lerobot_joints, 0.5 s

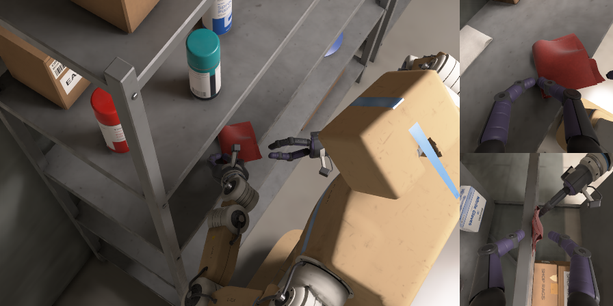R joints 18 35 -111 77 70 13 50, 314 -141 960, 77 64 -5, 4 3 100, 39, tips 0 -28 146, 0 28 146. L joints 36 13 -78 91 -8 -48 128, 416 -45 969, 55 -48 -68, -78 -59 -21, 2, tips 0 9 146, 0 -9 147. Torso joints 689. Camera 8 523 2578, 23 -34 -91, -83 -56 0
{"right_j1.pos": 17.9, "right_j2.pos": 35.1, "right_j3.pos": -111.3, "right_j4.pos": 77.0, "right_j5.pos": 69.7, "right_j6.pos": 12.8, "right_j7.pos": 49.5, "right_grip.pos": 31, "right_thumb_x.pos": 0.0, "right_thumb_y.pos": -28.4, "right_thumb_z.pos": 145.9, "right_index_x.pos": 0.0, "right_index_y.pos": 27.6, "right_index_z.pos": 146.3, "left_j1.pos": 36.0, "left_j2.pos": 13.3, "left_j3.pos": -77.9, "left_j4.pos": 90.6, "left_j5.pos": -7.8, "left_j6.pos": -48.2, "left_j7.pos": 127.9, "left_grip.pos": 1, "left_thumb_x.pos": 0.0, "left_thumb_y.pos": 9.0, "left_thumb_z.pos": 145.9, "left_index_x.pos": 0.0, "left_index_y.pos": -9.5, "left_index_z.pos": 146.5, "t1.pos": 688.8}

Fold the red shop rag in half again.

{"right_j1.pos": 14.6, "right_j2.pos": 32.7, "right_j3.pos": -108.9, "right_j4.pos": 69.8, "right_j5.pos": 72.0, "right_j6.pos": 16.9, "right_j7.pos": 53.4, "right_grip.pos": 31, "right_thumb_x.pos": 0.0, "right_thumb_y.pos": -28.5, "right_thumb_z.pos": 145.9, "right_index_x.pos": 0.0, "right_index_y.pos": 27.8, "right_index_z.pos": 146.2, "left_j1.pos": 35.8, "left_j2.pos": 13.4, "left_j3.pos": -78.3, "left_j4.pos": 90.8, "left_j5.pos": -8.1, "left_j6.pos": -47.7, "left_j7.pos": 127.3, "left_grip.pos": 6, "left_thumb_x.pos": 0.0, "left_thumb_y.pos": 15.1, "left_thumb_z.pos": 148.0, "left_index_x.pos": 0.0, "left_index_y.pos": -9.8, "left_index_z.pos": 146.7, "t1.pos": 688.7}
